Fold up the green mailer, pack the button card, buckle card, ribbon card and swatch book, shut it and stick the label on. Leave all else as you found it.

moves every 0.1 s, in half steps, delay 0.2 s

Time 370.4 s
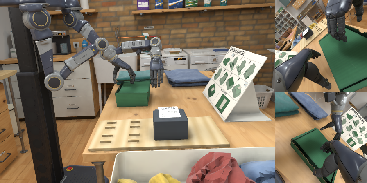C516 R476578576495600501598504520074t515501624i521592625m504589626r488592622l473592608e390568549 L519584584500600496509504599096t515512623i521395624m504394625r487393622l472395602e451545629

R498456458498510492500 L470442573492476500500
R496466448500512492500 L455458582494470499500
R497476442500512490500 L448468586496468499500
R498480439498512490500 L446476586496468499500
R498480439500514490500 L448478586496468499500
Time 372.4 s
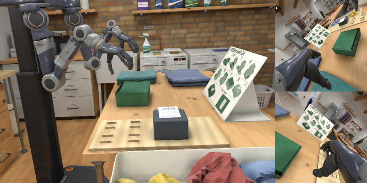C516 R478554529524597496596476485076t515501624i521592625m504592625r488592622l473592608e391568547 L482551655518597483430524567096t515512623i521395624m504394625r487393622l472395602e420565651

B500494513
B500486528
B500479544
B500473555
B499470562
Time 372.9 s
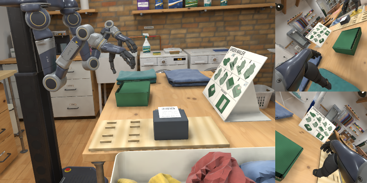C516 R481554532524597497597476491076t515501624i521592625m504592625r488592622l473592608e392568545 L478552658518597484426525563096t515512623i521395624m504394625r487393622l472395602e418565651

L497498496 B500469565
B500470563
B500473556
B500478545
B500485531
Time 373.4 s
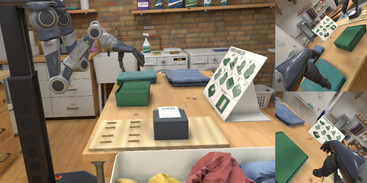C516 R491554542524597504596476514076t515501624i521592625m504592625r488592622l473592608e402568535 L458551664522597489413524544096t515512623i521395624m504394625r487393622l472395602e402565644

B500494514
hold
hold
hold
hold
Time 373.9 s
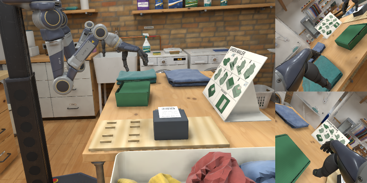C516 R494554547523597505595476521076t515501624i521592625m504592625r488592622l473592608e407568532 L452551666523597491410524537096t515512623i521395624m504394625r487393622l472395602e396565640

hold
hold
hold
hold
R509502482500516498500t500504500i500497500m500497500r500498500l499497501
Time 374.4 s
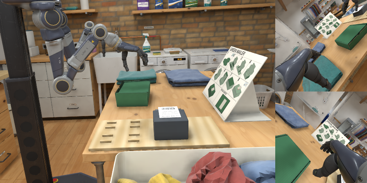C516 R494554547524597505595476521076t515501624i521592625m504592625r488592622l473592608e407568532 L452551666523597491410524537096t515512623i521395624m504394625r487393622l472395602e396565640

R517504462497532496500t500512500i500488500m500489500r500490500l500489501
R518506456497536496500t500513500i500487500m500488500r500489500l500488501
R518506458497536496500t500512500i500488500m500488500r500489500l500491499
R518504458497536496500t500511500i500489500m500488500r500488500l499492499
R518502458497536496500t500509500i500495500m500495500r500493500l499497500
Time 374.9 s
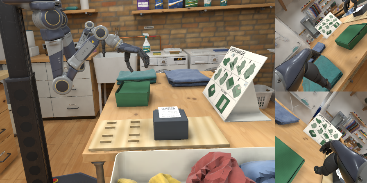C516 R498555539526597498597474500052t515513624i521580625m504581625r488582622l473580610e406568531 L452551666523597491410524537096t515512623i521395624m504394625r487393622l472395602e396565640

R518502458497536496500t500502500i500495500m500495500r500494500l500497500
R518504458497536496500t500502500i500498500l500498500
R519504460497536496500t501506499i500496499
R519504460495536497500t500502500i500499500
R519504460495536497500t501507499i500496500m500498500
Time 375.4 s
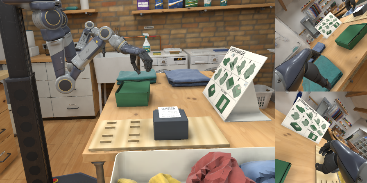C516 R504556527526596487590471468034t515522624i521570625m504571625r488571622l472573609e409567534 L452551666523597491410524537096t515512623i521395624m504394625r487393622l472395602e396565640

R520504457497536496500t500498500i500501500m499500500
R520502457497536496500i500502500m500501500
R520502457497536496500m500501500
R520504459497536496500
R520504459497536496500
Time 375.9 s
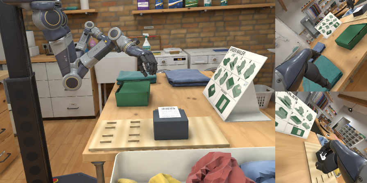C516 R510557515522594476573467440031t515524624i521570625m504570625r488571622l472573609e416565539 L452551666523597491410524537096t515512623i521395624m504394625r487393622l472395602e396565640

R519504460497536496500
R518504458497536496500
R520504457495536497500
R520504457495536497500
R520504457497536496500
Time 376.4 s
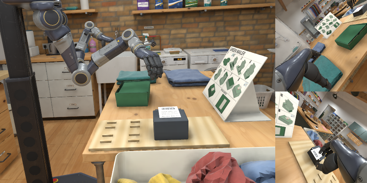C516 R516559503515593467546464419032t515523624i521570625m504570625r488571622l472573609e426561545 L452551666523597491410524537096t515512623i521395624m504394625r487393622l472395602e396565640

R518504458497536496500
R519504460497534496500
R520502459497534496500
R520502457497536496500
R519502460497534496500
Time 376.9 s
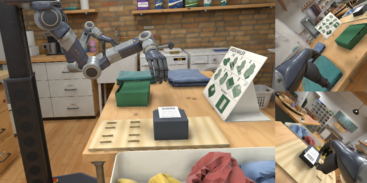C516 R521560492505592461515460409032t515523624i521570625m504570625r488571622l472573609e440554547 L452551666523597491410524537096t515512623i521395624m504394625r487393622l472395602e396565640

R509500474499520496500
R500500492500506498500
hold
hold
R498522498488500500500
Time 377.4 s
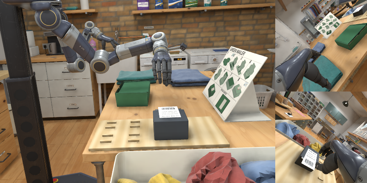C516 R525561485499591459496459409032t515523624i521570625m504570625r488571622l472573609e451546545 L453551666523597491410524537096t515512623i521395624m504394625r487393622l472395602e396565640

R500544498474502501500
R500552498468502502500e488514492
R497552496470502502500
R497552495476502501500
R496552491482502502500
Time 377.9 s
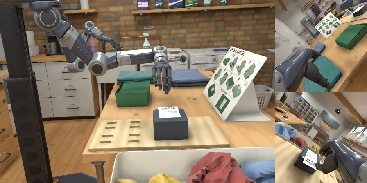C516 R525569484497582442495442419032t515523624i521571625m504570625r488571622l472573609e449549543 L452551666523597491410524537096t515512623i521395624m504394625r487393622l472395602e396565640

R495548487490502500500
R497542484
R497532482500500500500
R497520482
R496508480
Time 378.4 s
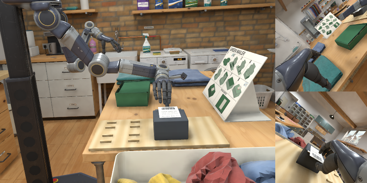C516 R524582481495574433494433426032t515523624i521571625m504570625r488571622l472573609e450549539 L452551666523597491410524537096t515512623i521395624m504394625r487393622l472395602e396565640

R496498478
R495496487
hold
hold
hold
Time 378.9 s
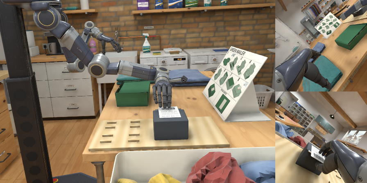C516 R524584476495574433495433426032t515523624i521571625m504570625r488571622l472573609e450550537 L452551666523597491410524537096t515512623i521395624m504394625r487393622l472395602e396565640

hold
Rt500503500i500496500m500495500r500494500l500495500
hold
Rt500503500i500496500m500495500r500494500l500495500
Rt500503500i500496500m500495500r500494500l500495500
Ri500496500m500495500r500494500l500495500
Rt500503500i500496500m500495500r500494500l500495500
Ri500496500m500495500r500494500l500495500
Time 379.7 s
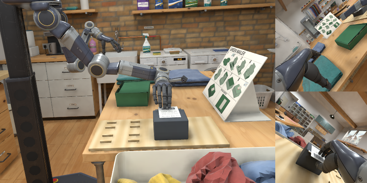C516 R524584476495574433495433426023t515527624i521565625m504564625r488563622l472566609e450550537 L452551666523597491410524537096t515512623i521395624m504394625r487393622l472395602e396565640

Rt500503500i500496500m500495500r500494499l500495500
Rt500503501i500496500m500499500r500494499l500495500
R498500498t500504500i500495500m500500499l500495500
Rt500505500i500495500l500495500
Rt500502500i500495500m500501500r500501500
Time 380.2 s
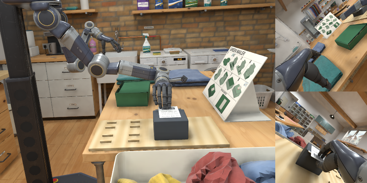C516 R524584477495574433495433426014t515529624i521559625m504559626r488553621l472558609e450550537 L452551666523597491410524537096t515512623i521395624m504394625r487393622l472395602e396565640

Rt500507498i500498499m500499500r500499500l500499500
Rt501509497i500497498
Rt501510497i499496498m500497499
Rl500499500
Rt501506499r500498499
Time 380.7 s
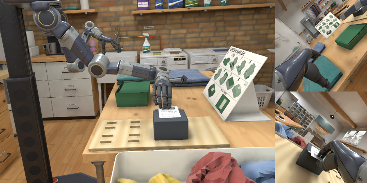C516 R524584477495574433495433426009t515533624i521556625m504558625r487553622l472554609e450550537 L452551666523597491410524537096t515512623i521395624m504394625r487393622l472395602e396565640

Ri500496499r501497499
Rt501506499i500495499m500498500
Rt501507498i500495498
Rt501508498i500494498m500498499
Rt501509498i500494498m500497499
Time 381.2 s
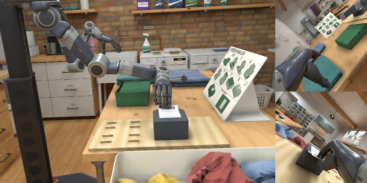C516 R524583477495574433495432426005t515536623i521555625m504557625r488553622l472553609e450550537 L452551666523597491410524537096t515512623i521395624m504394625r487393622l472395602e396565640

Rt501509498i500493498r500497498
Rt501510497i499492497m500496499r500496498
R496500491t501510496i499490496m500495498l500499500
R497488484t501511496
R496474478t501511496i499490496m501496498
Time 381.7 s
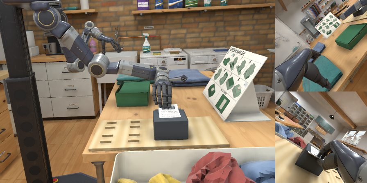C516 R524583477496573432495432427001t515539623i521554625m504556625r487553622l472553609e450550537 L452551666523597491410524537096t515512623i521395624m504394625r487393622l472395602e396565640

R495462474t501512496
R495452474t501513495r501497499
R495446473t501513495i499490496m500496499r500499500
R496444468t501513495i499489495m500495498e504496501
R497446466t502514495i500488495l500499500e508492500
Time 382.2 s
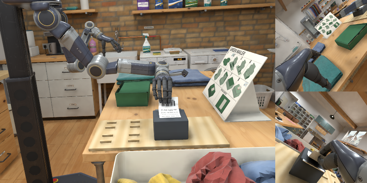C516 R524575472495574433495433426000t515542622i521552624m505554624r488550620l472552609e449551536 L453551666523597491410524537096t515512623i521395624m504394625r487393622l472395602e396565640

R496446470t502516493i500487494m500494497
R495442474
R496438480t502518492i498486494m500493497r500499500
R498436490
R498450498t503519492i500484493l500499500
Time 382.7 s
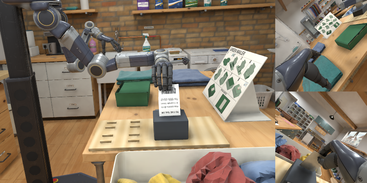C516 R523560464495574433495433426000t515542622i521552625m504553624r488549620l472551609e450550536 L452551666523597491410524537096t515512623i521395624m504394625r487393622l472395602e396565640

R498478500i502483492r500499500
hold
Rt501521491i496486494m501492496
hold
R492500520500492500500
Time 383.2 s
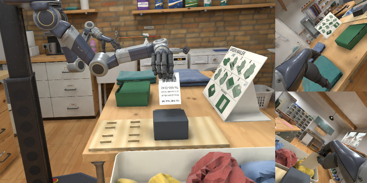C516 R523550462495574433495433426000t516542623i525550624m504553625r488548621l472550609e452548536 L452551666523597491410524537096t515512623i521395624m504394625r487393622l472395602e396565640

R481502559500476500500t502522490i493490494m501490494r500499500
R474506583500466500500t501514494i493493496m501492495
R471506589500464500500t502515494i494491496
R472506587500466500500t504517493i497488494m500492496r500499500
R472508587500466500500t505519491i499485493m500492496
